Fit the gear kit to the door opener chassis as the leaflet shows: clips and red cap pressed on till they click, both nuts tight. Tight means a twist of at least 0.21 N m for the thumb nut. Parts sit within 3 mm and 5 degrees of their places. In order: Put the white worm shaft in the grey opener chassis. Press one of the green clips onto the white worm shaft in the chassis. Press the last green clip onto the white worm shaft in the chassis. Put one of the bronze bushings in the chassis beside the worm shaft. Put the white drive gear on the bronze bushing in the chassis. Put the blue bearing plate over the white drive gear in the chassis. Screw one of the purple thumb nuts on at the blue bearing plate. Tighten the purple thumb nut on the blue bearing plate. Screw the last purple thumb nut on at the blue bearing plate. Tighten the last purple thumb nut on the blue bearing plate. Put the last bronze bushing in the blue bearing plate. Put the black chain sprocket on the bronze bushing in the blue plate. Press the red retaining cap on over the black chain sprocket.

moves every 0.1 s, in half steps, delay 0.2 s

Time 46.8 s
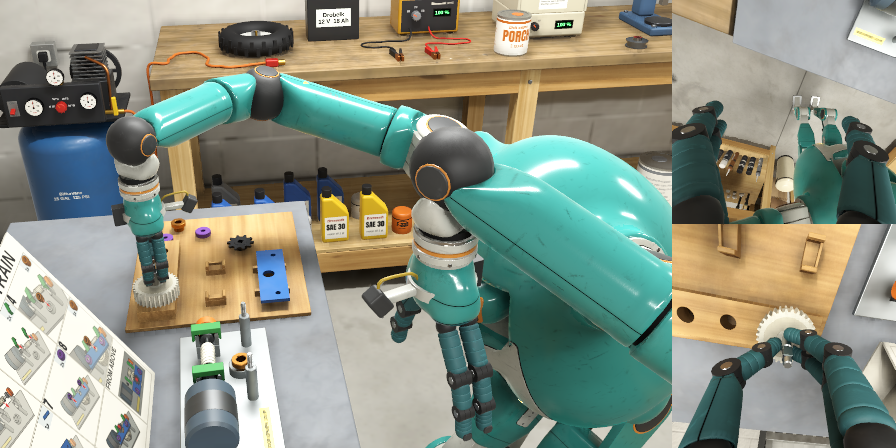C530 R425667496500600500538500407001t500490646i512507647m488509647e467614558 L526628393500600500458500591126t500575645i512426647m488426647e584600359

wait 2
R499484498e503488497
R500464497e505482496
R509446489e505476490
R522436479500498500500e505472485
R536438462e505474478
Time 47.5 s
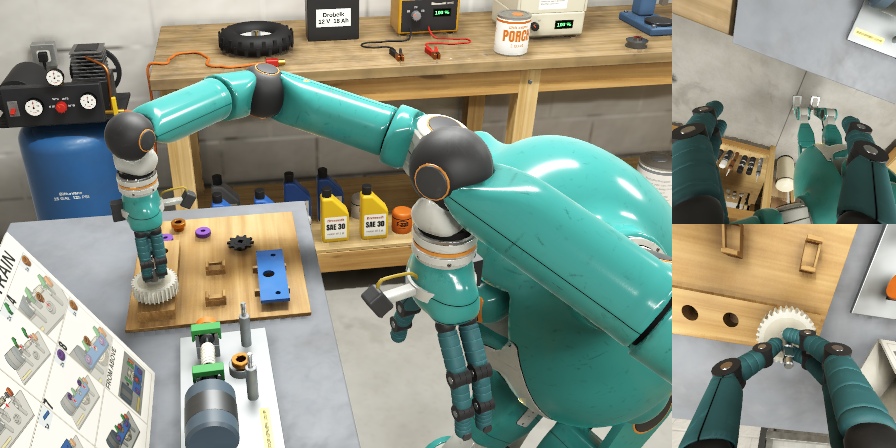C530 R425664496500600500538500407000t500490646i512507647m488509647e467612557 L525628393500600500458500591126t500575645i512426647m488426647e584600359

R548446446497498500500e502476472
R557460438e502478469
R563464435497498497500e503480466
R566468436496498498500e501482465
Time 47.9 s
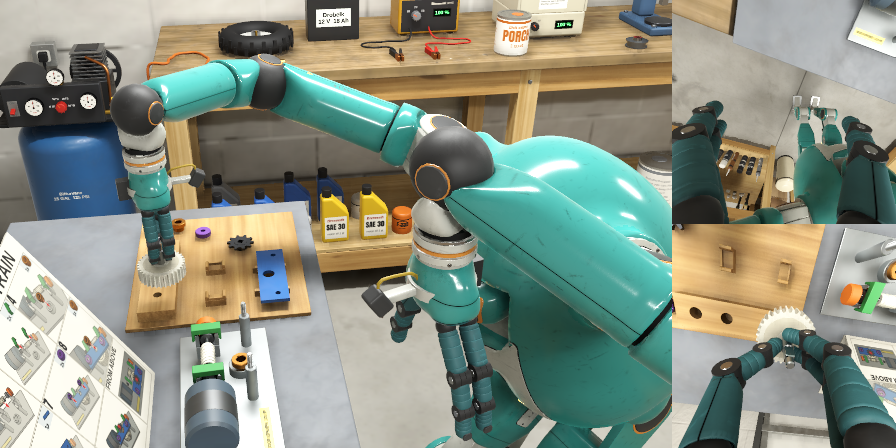C530 R433650487500600499539499408000t500491646i512506647m488509647e468605551 L526628393500600500458500591126t500575645i512426647m488426647e584600359

R568472434e503484463
R565476434497498500500e503484458
R565482431497498497500e505484454
R565492431496498498500e505486454
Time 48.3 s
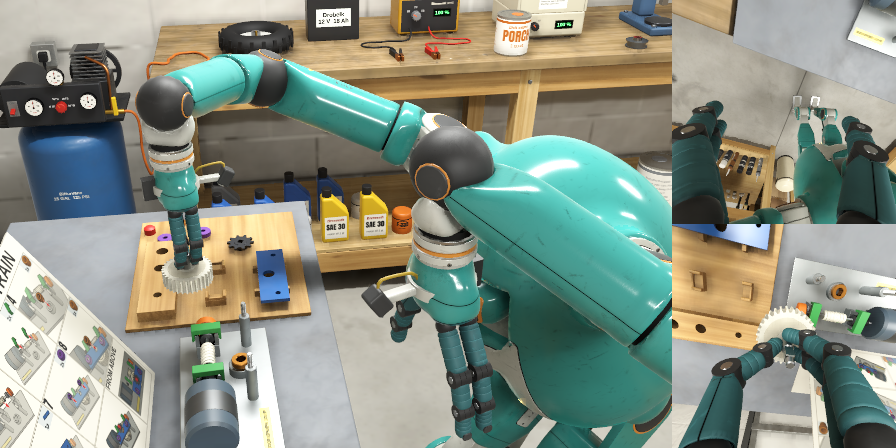C530 R446644474501600497540497408000t500491645i512506647m488509647e468602545 L525628393500600500458500591126t500575645i512426647m488426647e584600359

R565506437e504494455
R554532449499498498500e499508464
R535554464e495518478
R517562483499500498500e490526495
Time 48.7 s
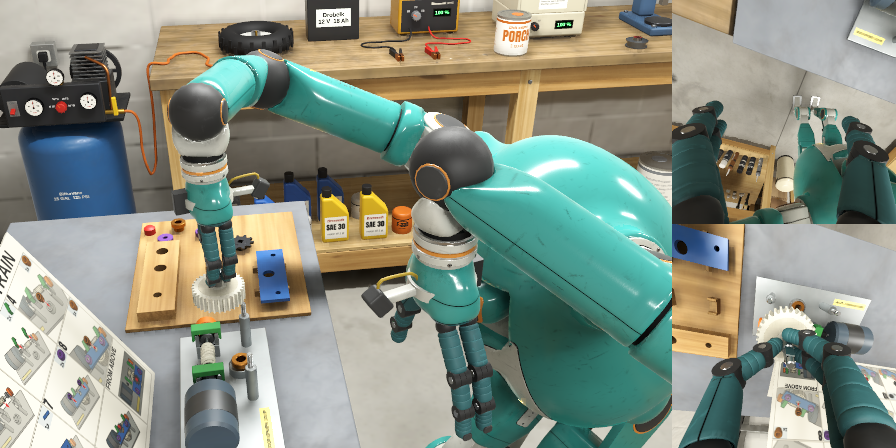C530 R461644458502600495542495409000t500491645i512506647m488509647e469600533 L526628393500600500458500591126t500575645i512426647m488426647e584600359

R505554496e490526503
R500540503e492518506
R498530504e495512507
R498516501
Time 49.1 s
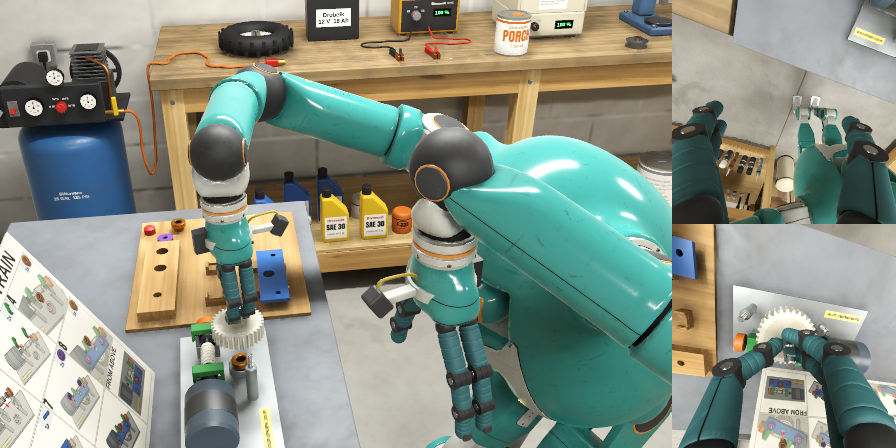C530 R465655455502600495542494409000t500491645i512506647m488509647e468604532 L525628393500600500458500591126t500575645i512426647m488426647e584600359

hold
hold
hold
hold
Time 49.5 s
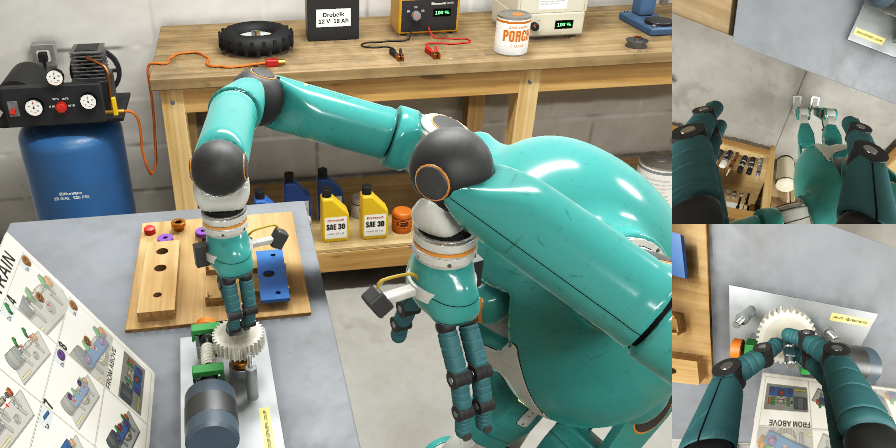C530 R464659455502600495542494409000t500491645i512506647m488509647e467606533 L525628393500600500458500591126t500575645i512426647m488426647e584600359

R500502500500496500500
R500504500500492500500
R500508500
R500510500
R500510500
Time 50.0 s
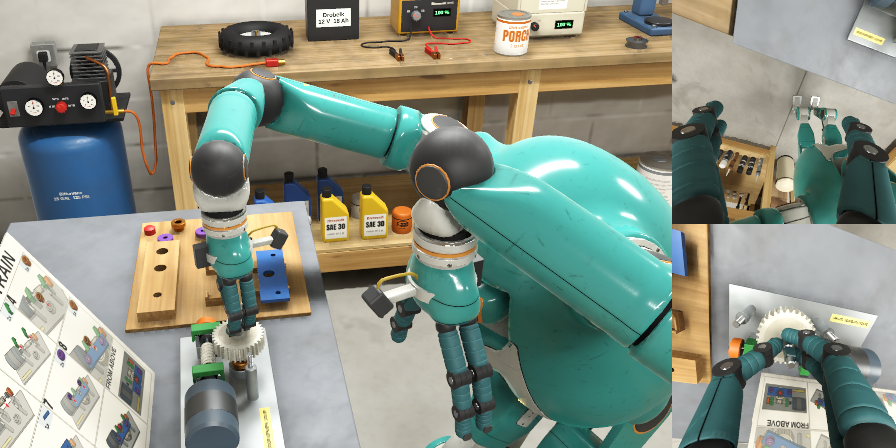C530 R464660455503600495544494411000t500491645i512505647m488509647e467606533 L525628393500600500458500591126t500575645i512426647m488426647e584600359

R500508500
R500508500
R500508500
R500510500
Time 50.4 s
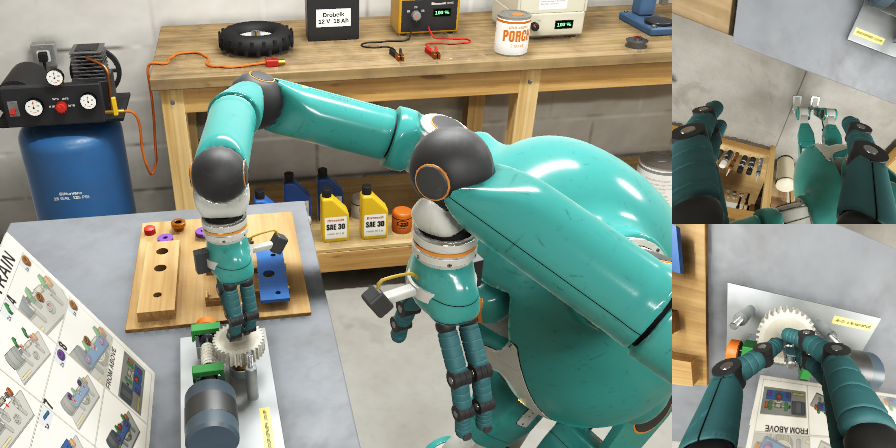C530 R464662455503600495545494411000t500491645i512505647m488509647e466607533 L525628393500600500458500591126t500575645i512426647m488426647e584600359

R500510500
R500510500
R500508500
R500508500
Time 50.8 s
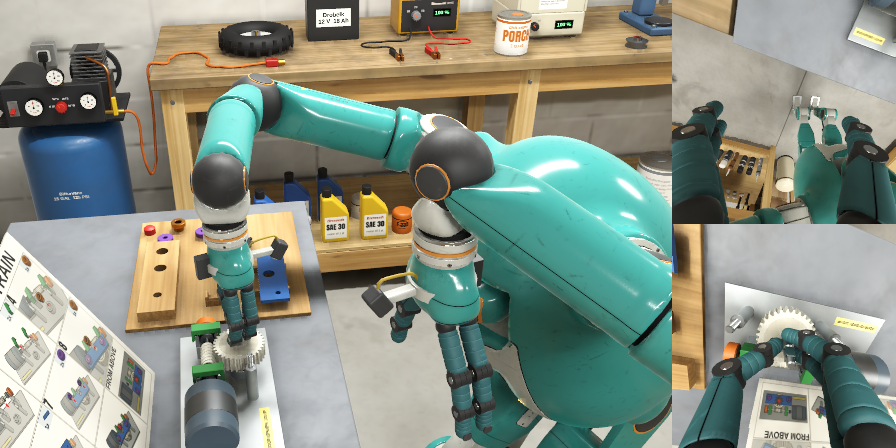C530 R464664455503600495545494411000t500491645i512505647m488509647e466609533 L525628393500600500458500591126t500575645i512426647m488426647e584600359

R500506500
hold
hold
R500502500t500505498i500497498
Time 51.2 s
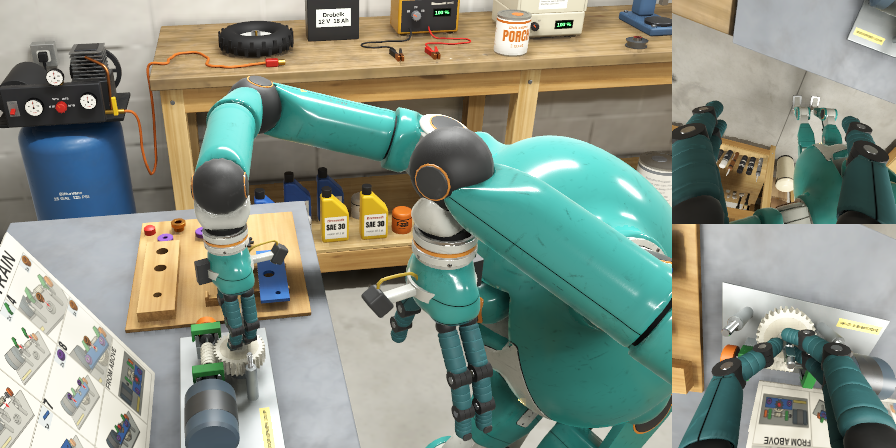C530 R464666455503600495545494411000t500491645i512505647m488509647e466609533 L526628393500600500458500591126t500575645i512426647m488426647e584600359

Rt500499499i500503499m500500499
Rt500494500i500509500m500505500
Rt500492500i500511501m500507500
Rt500493500i500511501m500507500
Rt500496500i500509501m500506500
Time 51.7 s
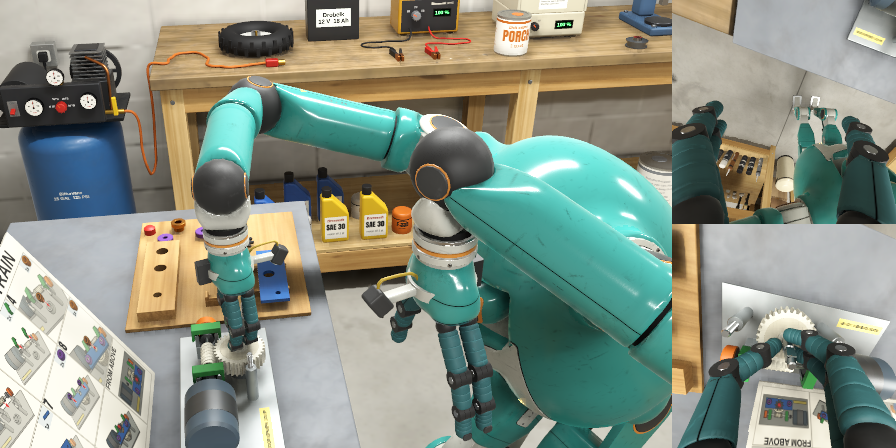C530 R464666456503600495545494411006t500488645i512509646m488512647e466610533 L526628393500600500458500591126t500575645i512426647m488426647e584600359

Ri500503500m500502500
Ri500499500
R500488500m500499500
R500468500i500499500
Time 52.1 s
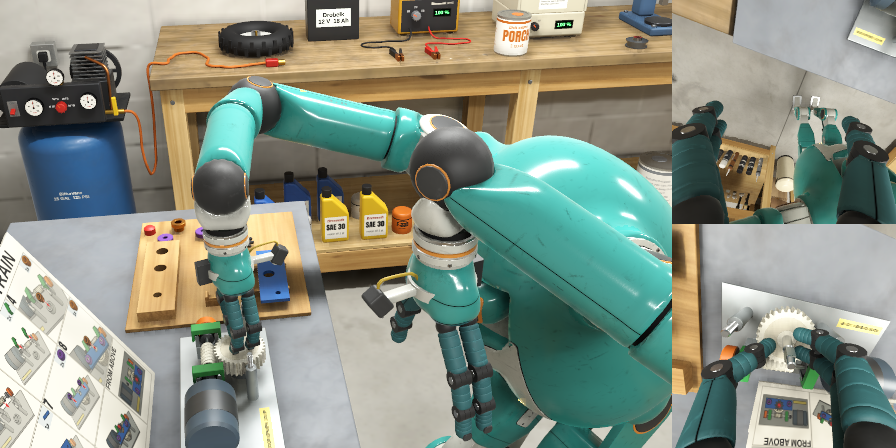C530 R464666455503600495545494411019t500482645i512518647m488518647e466610533 L526628393500600500458500591126t500575645i512426647m488426647e584600359

R501442507500498500500
R501418520500494500500
R506428547500478500500t500491500i500509500m500509500e511464541
R512466587501454502500t500483500i500517500m500517500e505486577
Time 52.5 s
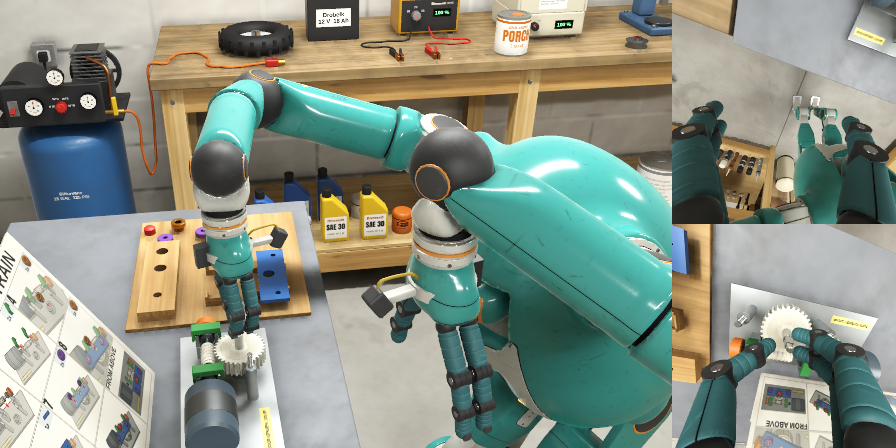C530 R464655457503600495547494412018t500482645i512517647m488517647e467605535 L526628393500600500458500591126t500575645i512426647m488426647e584600359

R511502609503436503500t500480500i500520500m500520500e502508598
R510520610504430502500m500514500
R509524600504426502500t500493500
R511530596503424503500t500498500
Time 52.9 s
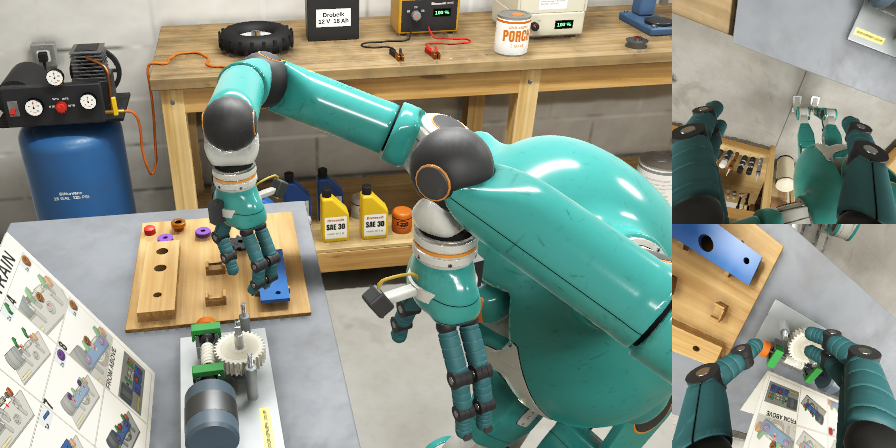C530 R467651475502600496574496433052t500465645i512533647m488533647e468604548 L526628393500600500458500591126t500575645i512426647m488426647e584600359

R512532595503426503500
R514538599503428503500e534516595
R511544593501436502500e542510593
R511546577501450502500e539514577
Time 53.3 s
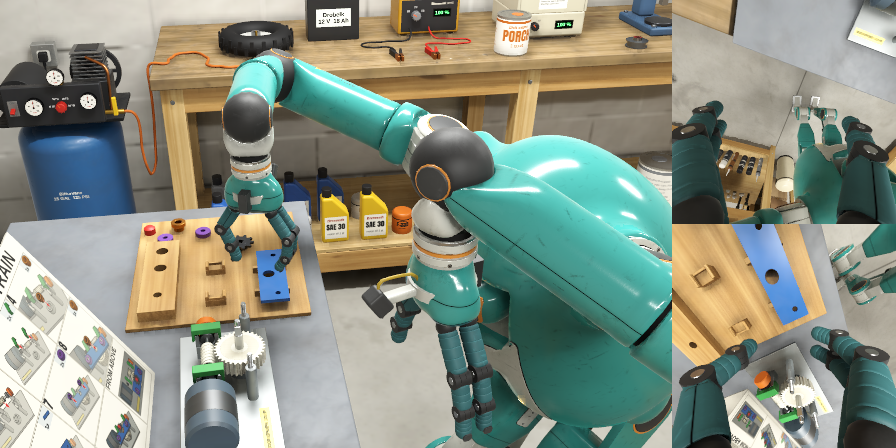C530 R469658496501600499598499482060t500461645i512538647m488538647e471609568 L526628393500600500458500591126t500575645i512426647m488426647e584600359

R507544554501468502500e530514553
R503538529500484500500
R503526513
R501512504
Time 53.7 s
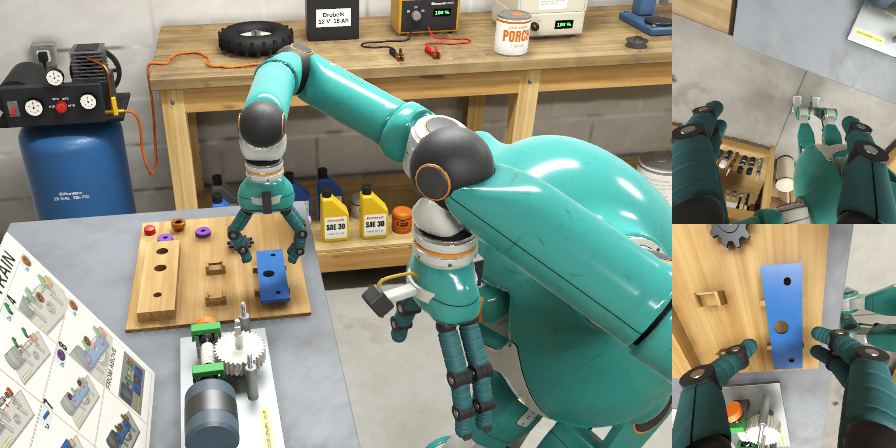C530 R471668511500600499599500514060t500461645i512538647m488538647e480612585 L526628393500600500458500591126t500575645i512426647m488426647e584600359

hold
hold
hold
R499516498
R500530497
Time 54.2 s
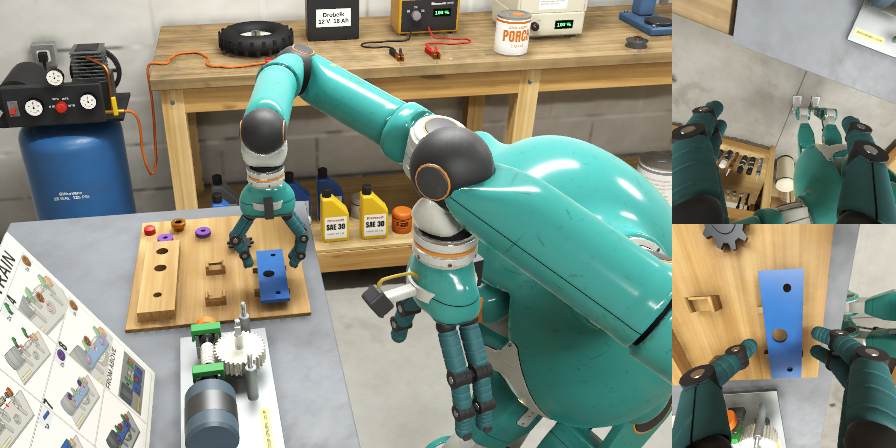C530 R471670512500600499599500516060t500461645i512538647m488538647e481613586 L526628393500600500458500591126t500575645i512426647m488426647e584600359

R500532497
R500528500
R500516500
hold
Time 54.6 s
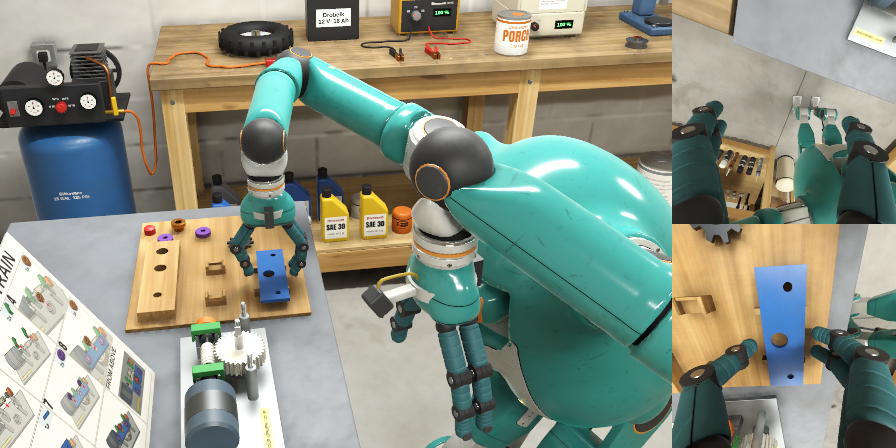C530 R471675512500600500599500515060t500461645i512538647m488538647e480614586 L525628393500600500458500591126t500575645i512426647m488426647e584600359

R500500500
Rt500504500i500496500m500496500
Rt500505500i500495500m500495500
Rt500505500i500495500m500495500
Rt500505500i500495500m500495500
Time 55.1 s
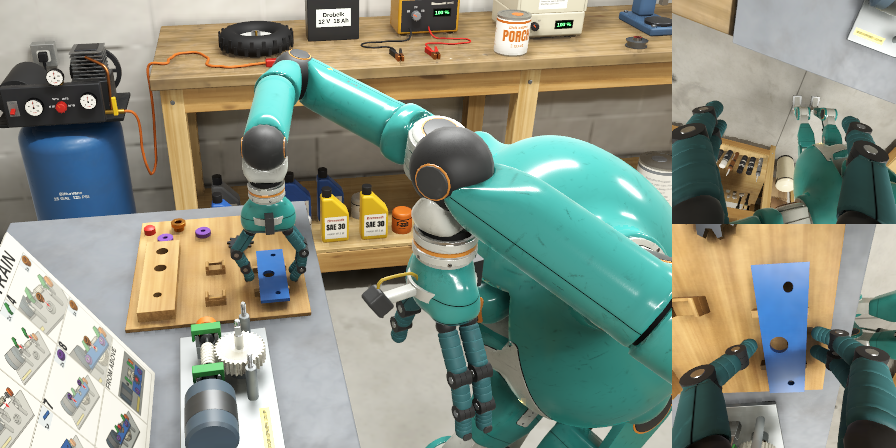C530 R471677512500600499599500515059t500462645i512537647m488537647e480615586 L526628393500600500458500591126t500575645i512426647m488426647e584600359

Rt500505500i500495500m500495500
Rt500505500i500495500m500495500
Rt500501500i500499500m500499500
Rt500506499i500495499m500495499
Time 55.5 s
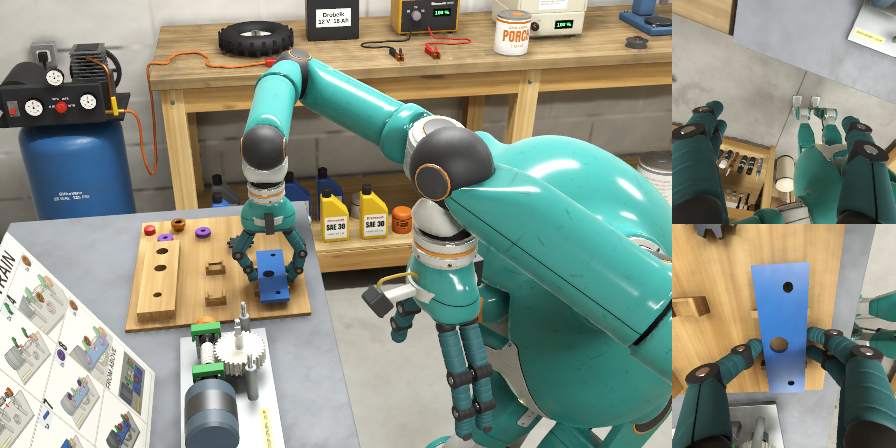C530 R471677512500600499599500515047t500468646i512532647m488531647e480615586 L526628393500600500458500591126t500575645i512426647m488426647e584600359

Rt500513497i500491498m500490498
Rt500517495i500487497m500487497
hold
Rt500517495i500486497m500486497
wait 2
R500480500
R500458497
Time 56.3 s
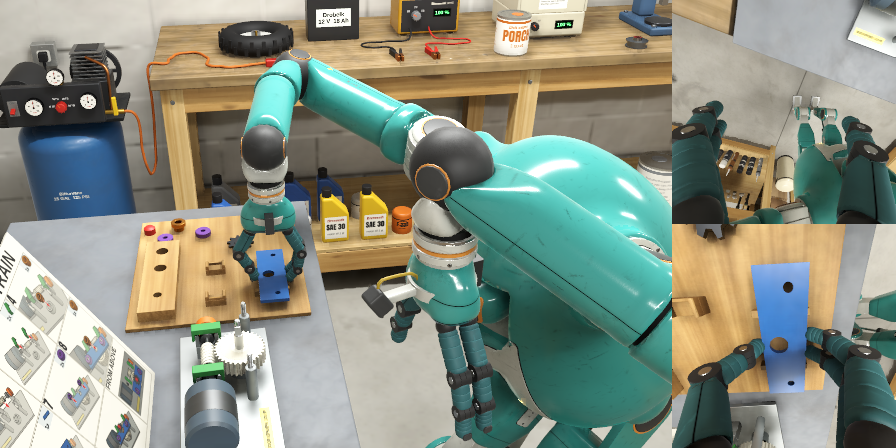C530 R471677512500600499599500515043t500470645i512530647m488530647e480615586 L526628393500600500458500591126t500575645i512426647m488426647e584600359

R497434484
R497418466
R495422436502498499500e466476432
R493432409e455476404
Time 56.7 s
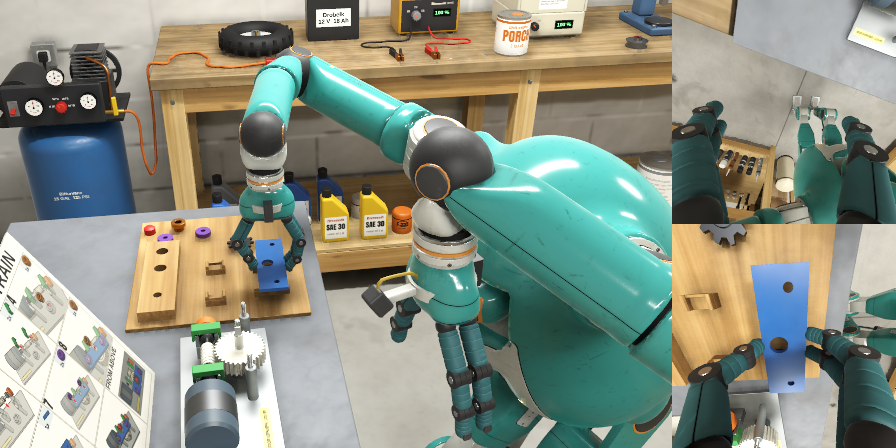C530 R471669510500600499599500515043t500470645i512530647m488530647e479613585 L526628393500600500458500591126t500575645i512426647m488426647e584600359

R491446394500498500500e457478392
R489458391501496502500e466480390
R487466393
R489470391498498501500
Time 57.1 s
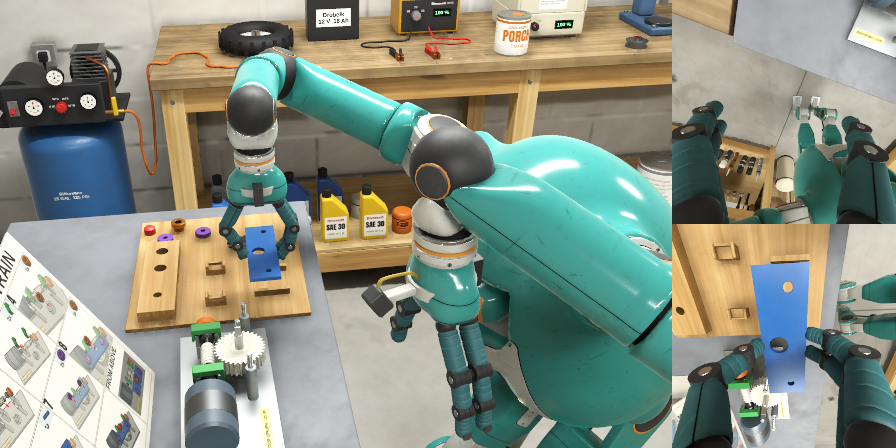C530 R469654493501600500599499517043t500470645i512530647m488530647e471608567 L525628393500600500458500591126t500575645i512426647m488426647e584600359

R490478390498498501500
R493488393
R494508413498498501500e504496415
R495526436
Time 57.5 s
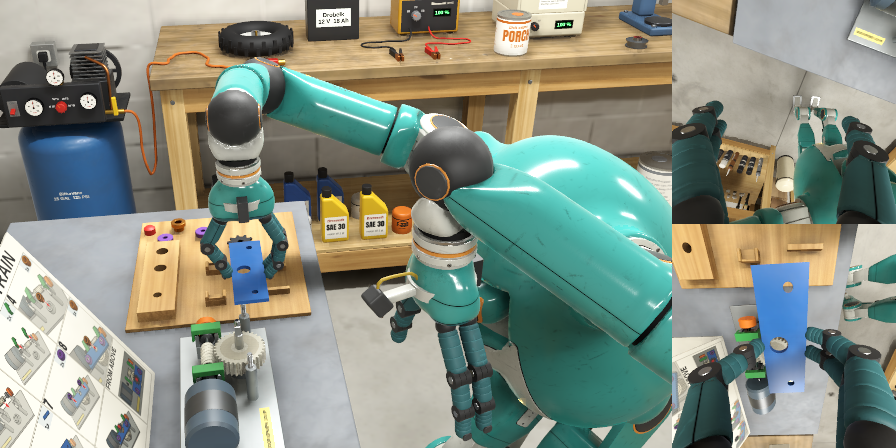C530 R467648469501600501598499519043t500470645i512530647m488530647e467605542 L525628393500600500458500591126t500575645i512426647m488426647e584600359

R497534466
R498534489
R500520500
hold
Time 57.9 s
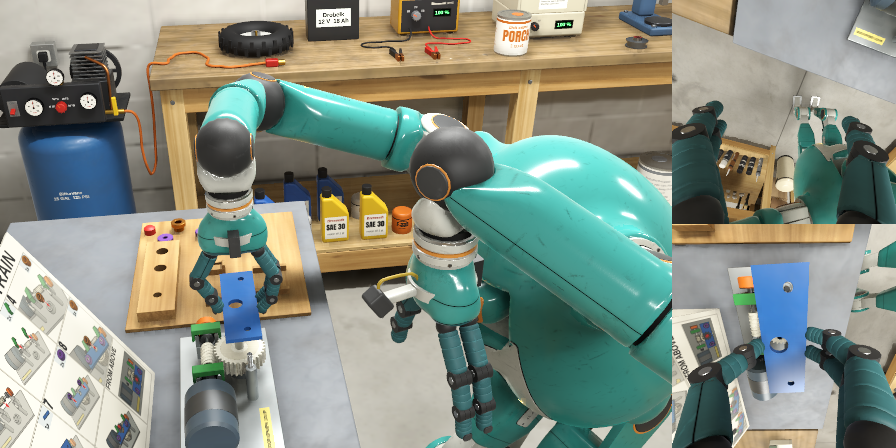C530 R466652455500600500598500519043t500470645i512530647m488530647e467607528 L526628393500600500458500591126t500575645i512426647m488426647e584600359

R500500500
hold
hold
R502502499
R503506500
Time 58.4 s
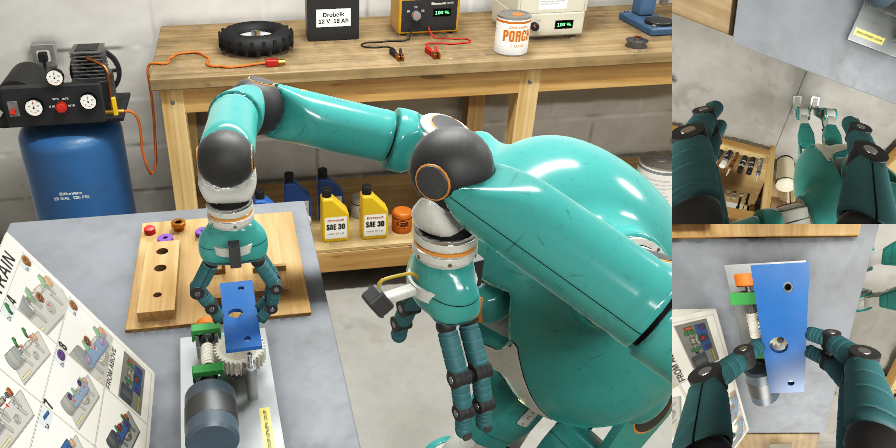C530 R466654455500600500598500519043t500470645i512530647m488530647e467608528 L526628393500600500458500591126t500575645i512426647m488426647e584600359

R503508500
R500510500
R500510500
R500510500
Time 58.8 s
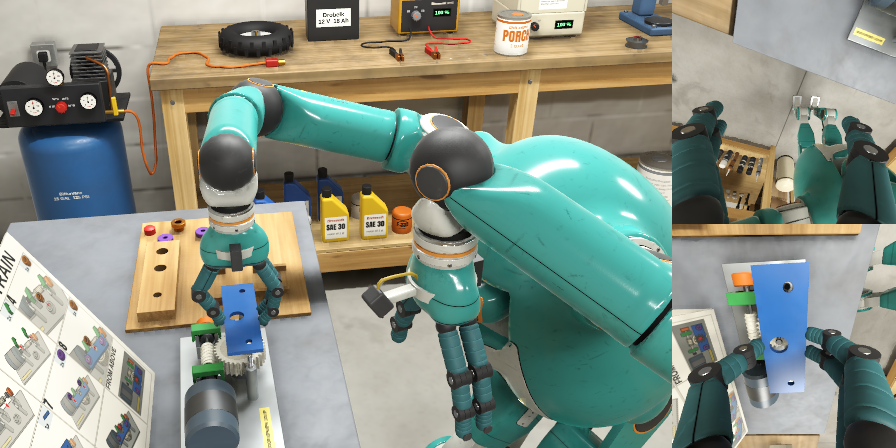C530 R466656455500600500598500520043t500470645i512530647m488530647e467609528 L526628393500600500458500591126t500575645i512426647m488426647e584600359

R500510500
R500510500
R500510500
R500512500
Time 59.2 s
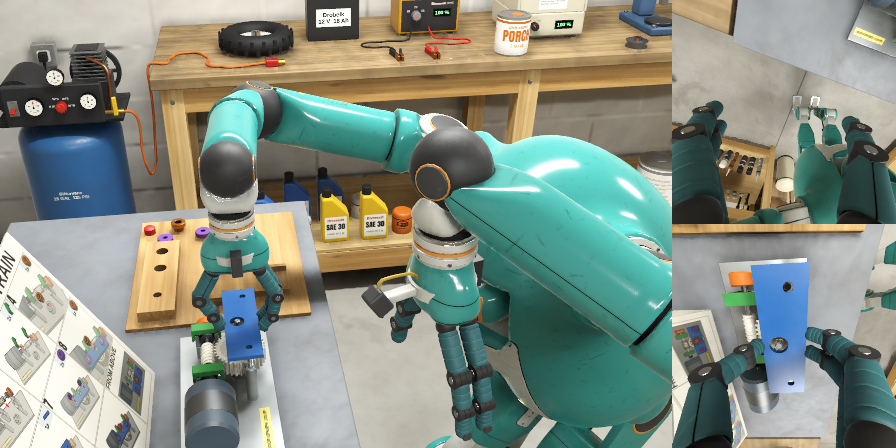C530 R466659455500600500598500519043t500470645i512530647m488530647e466610529 L526628393500600500458500591126t500575645i512426647m488426647e584600359

R500512500
R500510500
R500510500
R500510500
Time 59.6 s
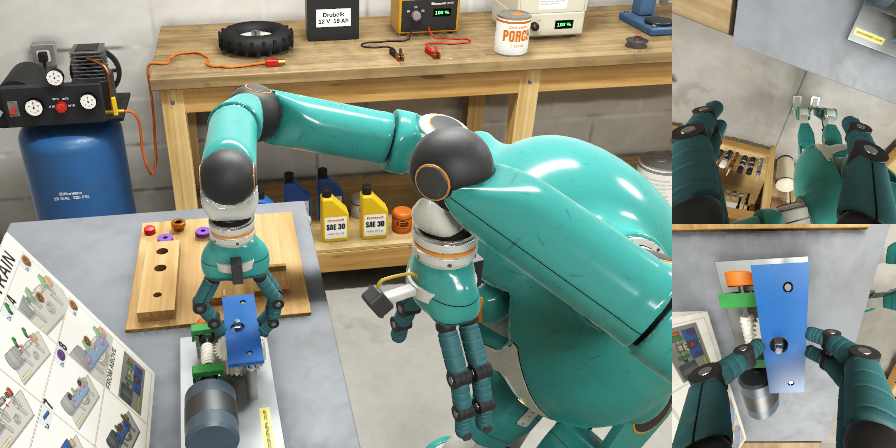C530 R466661455500600500598500519043t500470645i512530647m488530647e466611529 L526628393500600500458500591126t500575645i512426647m488426647e584600359

R500510500
R500510500
R500510500
R500510500
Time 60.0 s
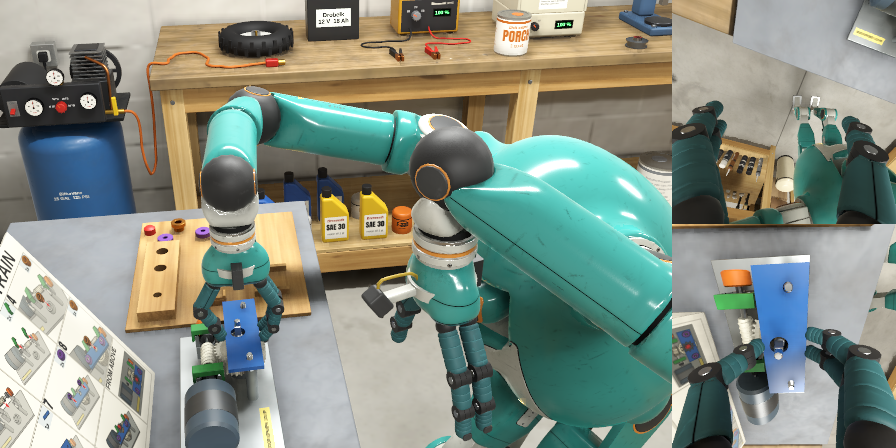C530 R466663455500600500598500519043t500470645i512530647m488530647e465613529 L526628393500600500458500591126t500575645i512426647m488426647e584600359

R500510500
R500508500
hold
hold
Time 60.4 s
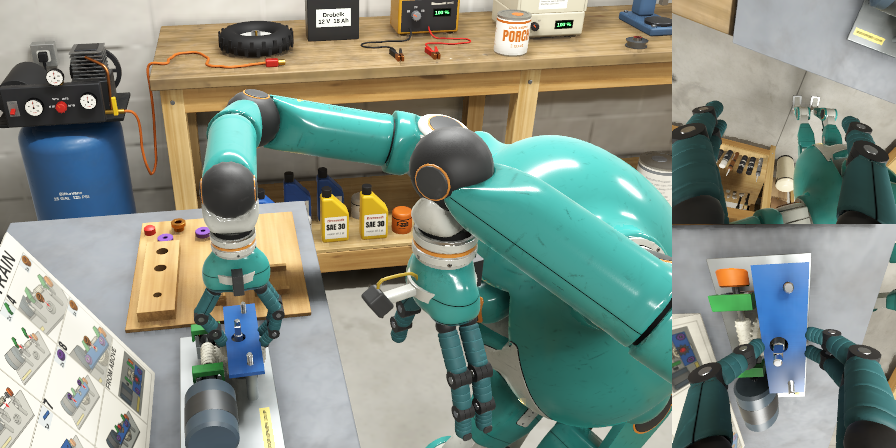C530 R466665455500600500598500519043t500470645i512530647m488530647e465614529 L526628393500600500458500591126t500575645i512426647m488426647e584600359

Rt500509498i500493499m500493499
Rt500501500i500500501m500500501
Rt500499500i500502500m500502500
Rt500497500i500503500m500503500
Rt500497499i500503499m500503499
Rt500497500i500503500m500503500
Ri500501500m500502500
Rm500501500
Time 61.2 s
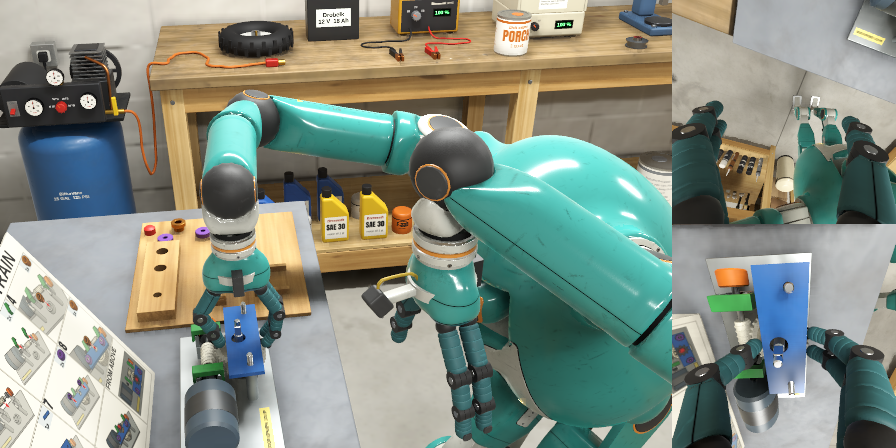C530 R466666455500600500598500519051t500466645i512534647m488534647e465614529 L526628393500600500458500591126t500575645i512426647m488426647e584600359

R500490500t500499500
R500470500
R498444504
R496422517
R487430543t500505500i500495500m500495500
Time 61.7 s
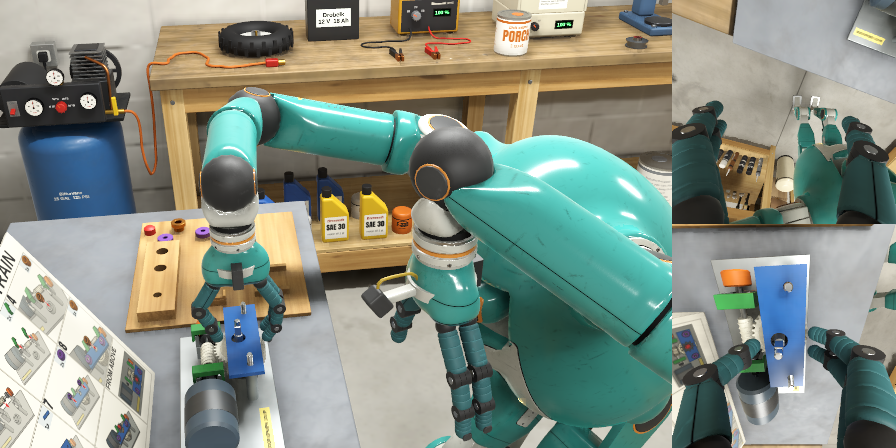C530 R466661455500600500598500520053t500465645i512534647m488535647e465613529 L525628393500600500458500591126t500575645i512426647m488426647e584600359

R474458580e501480572
R465488606t500505500i500495500m500495500e501494599
R463504613t500502500i500498500m500498500e504506607
R464514612t500507499i500494499m500494499e509516603
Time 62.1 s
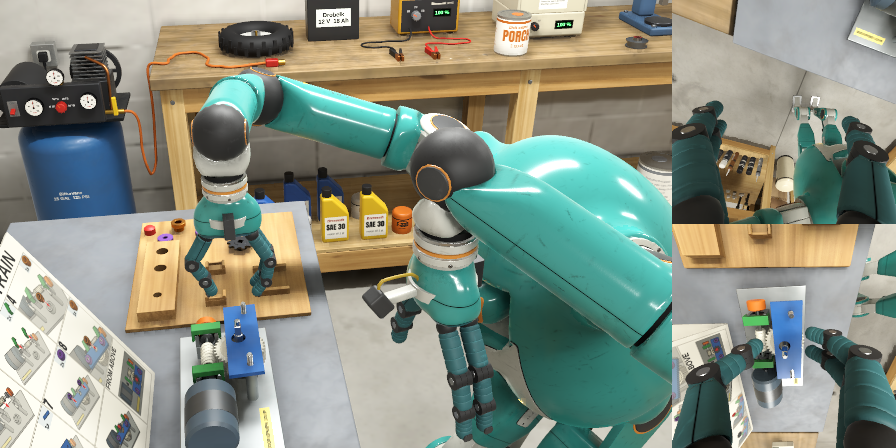C530 R462649467500600500598500519046t500469645i512531647m488531647e466607537 L526628393500600500458500591126t500575645i512426647m488426647e584600359

R463518611t500503499i500497499m500497499e518512601
R460520613t500508498i500493498m500493498
R460520613t500498500i500501500m500501500
R463522613t500497501i500502501
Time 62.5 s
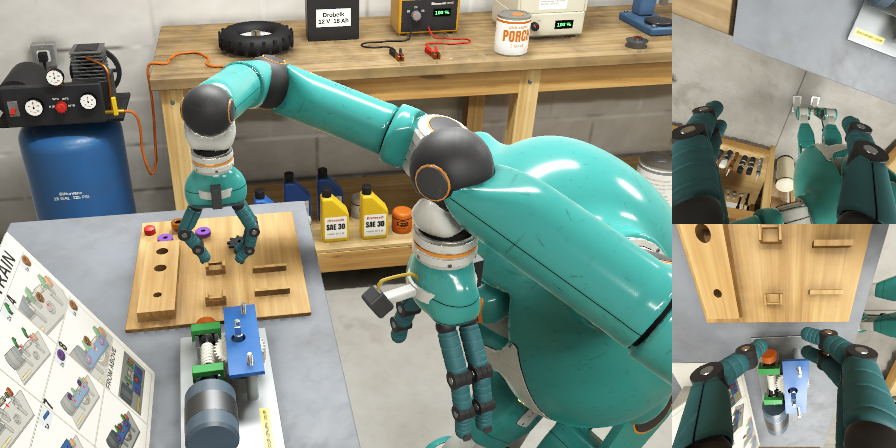C530 R454652491500600500598500519036t500474645i512526646m488527646e469609560 L526628393500600500458500591126t500575645i512426647m488426647e584600359

R463520613
R463520613
R461524612e547502568
R462528609e547498558
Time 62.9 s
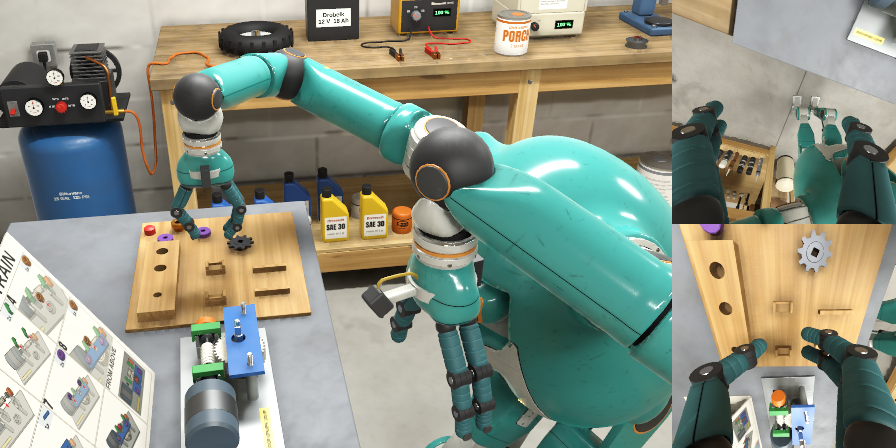C530 R446657516500600500598500520038t500472645i512527647m488527646e476612580 L526628393500600500458500591126t500575645i512426647m488426647e584600359

R460530608
R467534594
R474538575
R482538550
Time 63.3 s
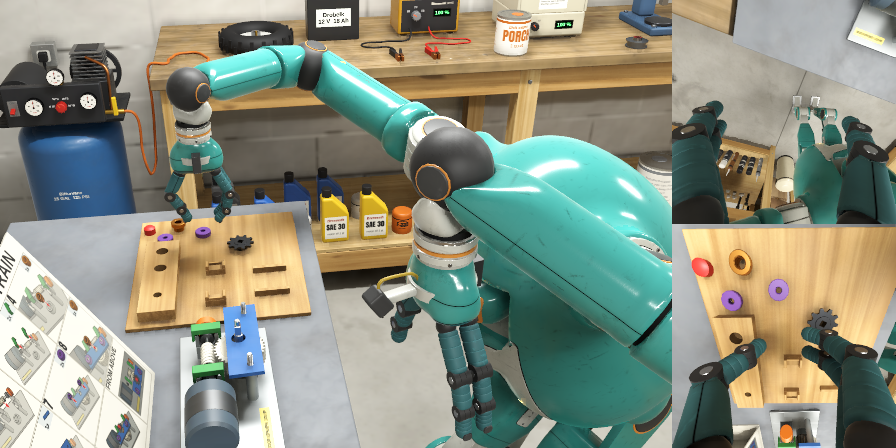C530 R438663539500600500598500519039t500472645i512527647m488528646e487613593 L526628393500600500458500591126t500575645i512426647m488426647e584600359

R492536528
R498526513
R498512504
hold
